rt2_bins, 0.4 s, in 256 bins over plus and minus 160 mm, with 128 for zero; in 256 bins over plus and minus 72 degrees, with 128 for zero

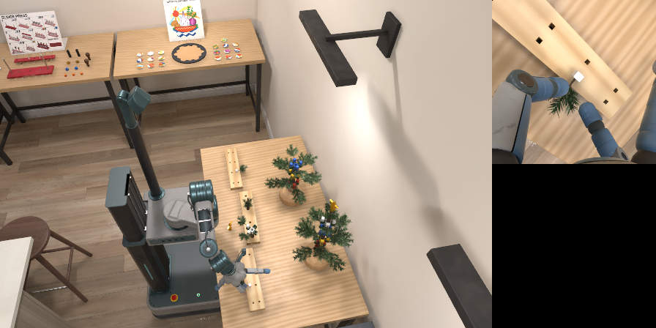R 351 -381 98, 34 2 -94, 6 -100 0, 24, tips 0 -21 157, 124 0 138, 0 22 157, -124 0 138. Base. Camera 303 -984 1665, 7 63 -77, 99 -12 -1

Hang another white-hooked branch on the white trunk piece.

0 140 127 108 128 128 128 217 128 128 128 128 128 128 128 128 128 128 128 128 128 128 128
